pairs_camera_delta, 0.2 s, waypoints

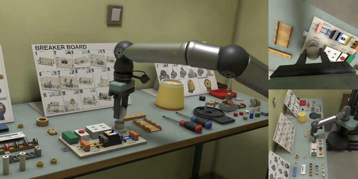R -51 86 1243, -9 96 25, -43 19 -88, 43. Camera 500, 9 -96 -27

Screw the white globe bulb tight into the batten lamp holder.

position x=+0 y=+0 z=+0 rotation rx=-1.7 ry=+18.7 rz=+5.2 grip=-4
